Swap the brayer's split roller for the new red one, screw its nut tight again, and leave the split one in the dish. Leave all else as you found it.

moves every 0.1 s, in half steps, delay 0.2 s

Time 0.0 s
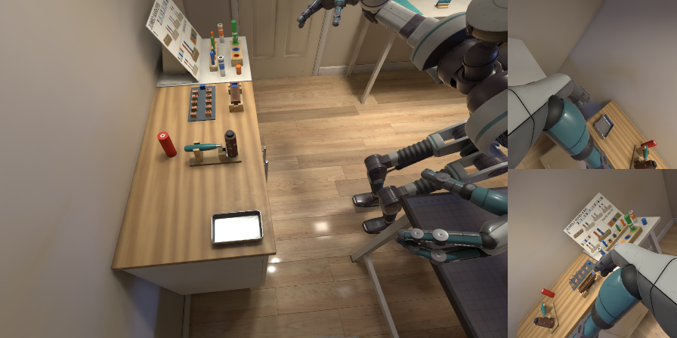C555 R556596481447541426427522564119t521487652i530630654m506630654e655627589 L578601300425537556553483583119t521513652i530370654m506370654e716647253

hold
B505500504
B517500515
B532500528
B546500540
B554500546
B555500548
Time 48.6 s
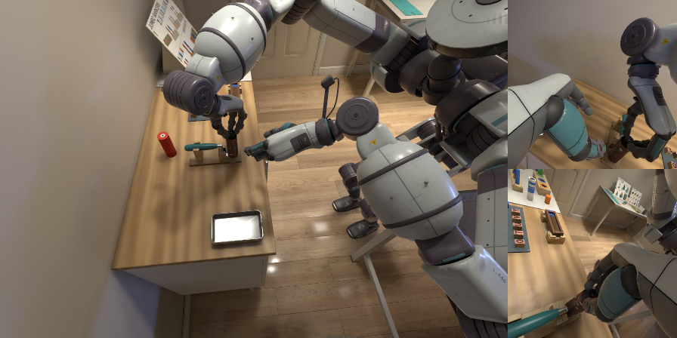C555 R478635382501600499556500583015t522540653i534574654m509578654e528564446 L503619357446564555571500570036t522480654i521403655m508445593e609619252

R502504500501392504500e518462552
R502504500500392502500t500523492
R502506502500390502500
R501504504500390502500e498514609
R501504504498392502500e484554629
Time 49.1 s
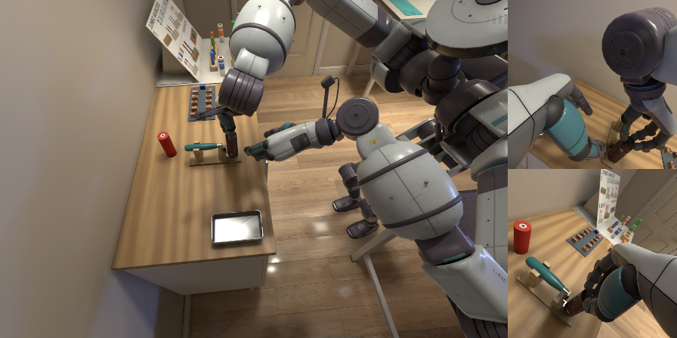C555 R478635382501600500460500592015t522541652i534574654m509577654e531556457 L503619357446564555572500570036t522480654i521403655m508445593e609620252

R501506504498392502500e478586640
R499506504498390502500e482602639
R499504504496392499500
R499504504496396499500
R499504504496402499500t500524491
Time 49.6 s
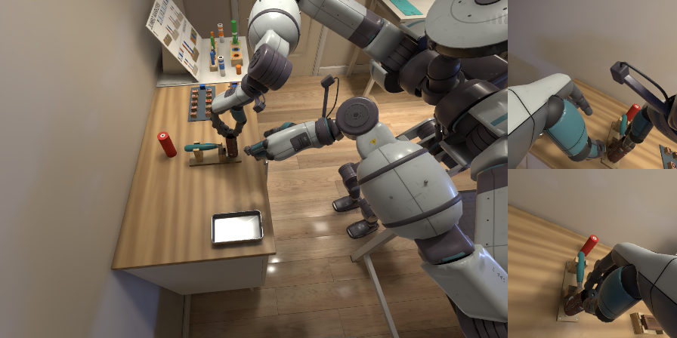C555 R478635382500600501401500515015t522541652i534574654m509577654e528570488 L503619357446564555571500570036t522480654i521403655m508445593e609620252

R497504504496408499500
R498504502496416499500e511544555
R498504502496422499500
R496502501496436499500
R496504501496452499500
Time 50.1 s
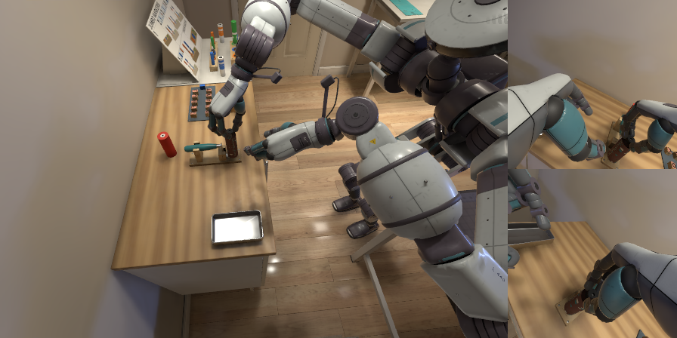C555 R478635383500600501424501435015t522541652i534574654m508577654e531584510 L503619357446564555571500570036t522480654i521403655m508445593e609620252

R496504499498472500500
hold
hold
R498502500t500521493i498491497m500491496
R498502500498502498500t500509498i499496499m500496499e502492500
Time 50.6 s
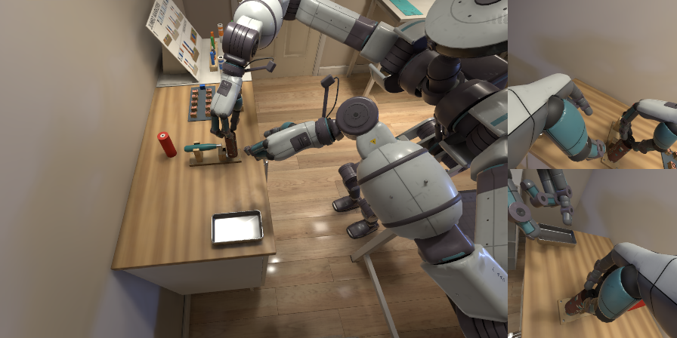C555 R478635383499600500447500416015t522541652i534574654m508577654e531590513 L503619357446564555571500570036t522480654i521403655m508445593e609620252

R498502500500506498500t500499500i500501500m499500500
R500502500500510500500m500501500
R500504500500518500500i500501500
R500502500500530500500t500500499i500501500m500501500
R500502500500550500500t500499500i500502500m500502500e498490489
R502502498500566500500t500495500i500507500m500506500e491496480
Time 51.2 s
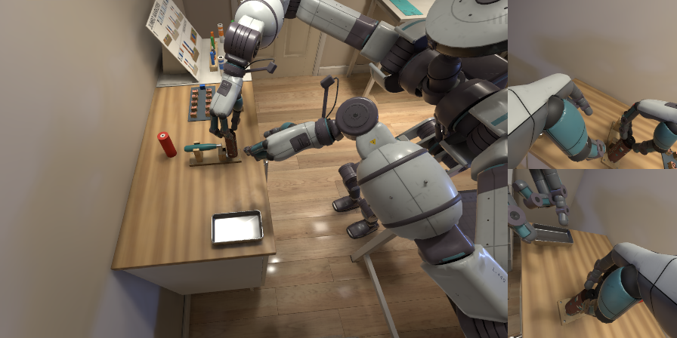C555 R478635383500600500440500420019t522538653i535576654m508579654e531588513 L503619357446564555571500570036t522480654i521403655m508445593e609619252

R503500496502580500500t500494500i499509500m501507500e482494460
R501498496502590500500t500495500m501504500
R501500496502596500500i499503500m501500500
R503500496504604501500i500500501m500499500e478454403
R503500496504608501500t500500501
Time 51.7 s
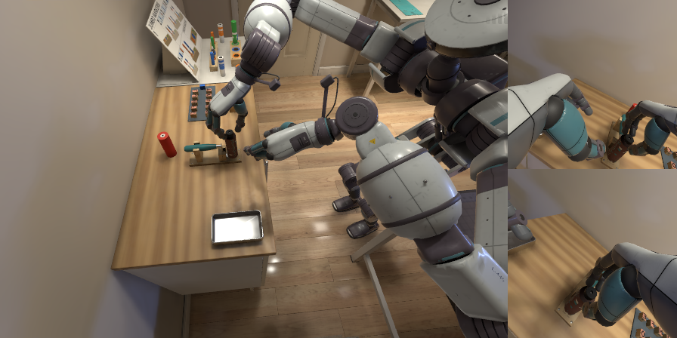C555 R478636383501600499404501472032t522533653i534585654m509586654e528586505 L503619357446564555571500570036t522480654i521403655m508445593e609620252

R501498496504610501500i500499500
R501500496504610499500e490452377
R499500496506610499500e512418372
R501496496506610499500e521416374
R501496496504610499500e519444386
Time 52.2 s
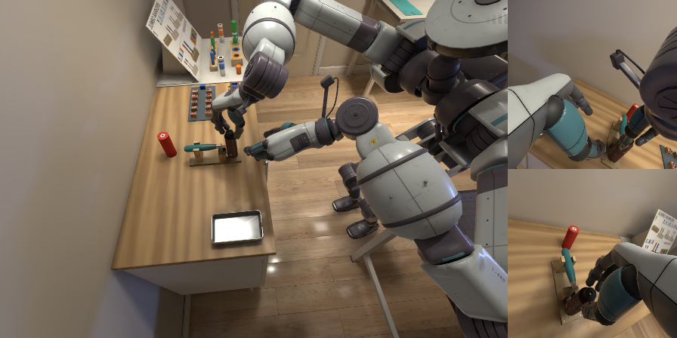C555 R478636383501600498424502565032t522532653i534584654m509585654e524576478 L503619357446564555571500570036t522480654i521403655m508445593e609619252

R498496498502610498500e515468401
R498498500502610498500e510486417
R498498500502610498500e510490431
R498498498500610498500e505498448
R498496498500610498500
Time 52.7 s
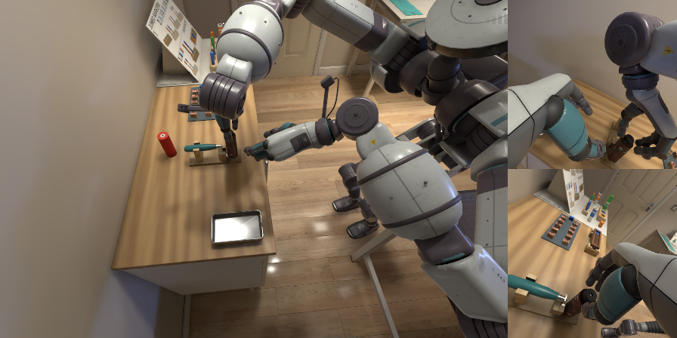C555 R478636382499600499517501599032t522532653i534584654m509585654e528563452 L503619357446564555571500570036t522480654i521403655m508445593e609620252

R498498500498610498500
R496500501498608498500e489518531
R497500504498610498500
R500498502496606497500e493506576
R500498500496598497500e487530601
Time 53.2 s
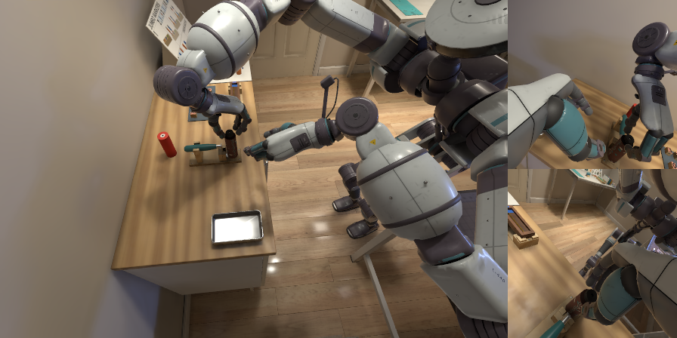C555 R478636382499600501593501538032t522532653i534584654m509585654e527566448 L503619357446564555571500570036t522480654i521403655m508445593e609619252

R500498500496582497500e486542605
R498500502494560497500e491536588
R500498500494536499500e496522558
R500498498496516499500
R500498498
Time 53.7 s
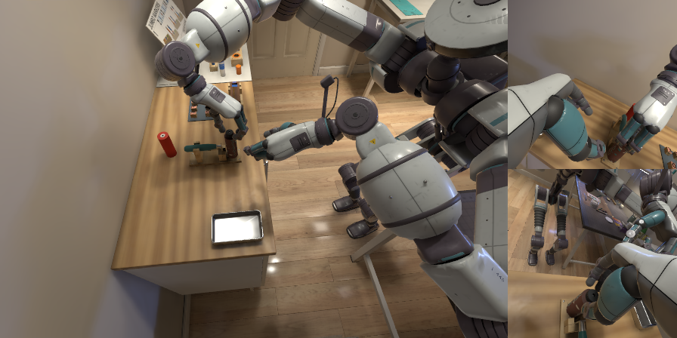C555 R478636383500600502591501459032t522532653i534584654m509585654e524572470 L503619357446564555571500570036t522480654i521403655m508445593e609620252

hold
hold
Rt500504499i500498500m500498500
R500500500500498500500t500505499i500496500m500494500
R500500500500494500500t500505500i500496500m500496500
